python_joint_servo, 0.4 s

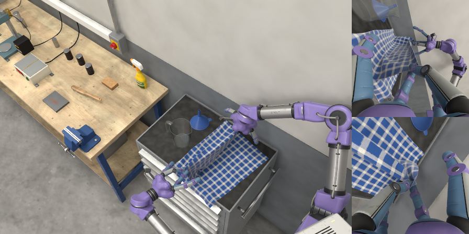R joints -20 137 105 -91 62 -66, 573 -549 170, 21 -32 -92, -28 -93 26, 0, tips 0 -9 181, 115 0 177, 2 7 182, -115 0 177. L joints 50 -14 49 -142 117 -90, 667 -161 166, -24 -97 -7, 47 -18 86, 0, tips 0 8 180, 115 0 177, -11 -2 180, -116 0 177. Camera 166 390 1640, 40 -43 -81, -80 -60 -7
right.servo_j([-0.354, 2.394, 1.832, -1.591, 1.089, -1.147])
right.gripper.move(0.000)
right.move_thumb(0.000, -0.009, 0.181)
right.move_index(0.115, 0.000, 0.177)
right.move_middle(0.002, 0.007, 0.182)
right.move_ring(-0.115, 0.000, 0.177)
left.servo_j([0.878, -0.246, 0.849, -2.473, 2.041, -1.566])
left.gripper.move(0.000)
left.move_thumb(0.000, 0.008, 0.180)
left.move_index(0.115, 0.000, 0.177)
left.move_middle(-0.011, -0.002, 0.180)
left.move_ring(-0.116, 0.000, 0.177)

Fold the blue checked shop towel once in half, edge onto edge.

right.servo_j([-0.363, 2.397, 1.842, -1.599, 1.105, -1.146])
right.move_thumb(0.000, 0.010, 0.170)
right.move_index(0.116, 0.000, 0.177)
right.move_middle(0.000, -0.018, 0.168)
right.move_ring(-0.116, 0.000, 0.177)
left.servo_j([0.866, -0.245, 0.847, -2.485, 2.075, -1.626])
left.move_thumb(0.000, -0.009, 0.170)
left.move_middle(0.000, 0.018, 0.168)
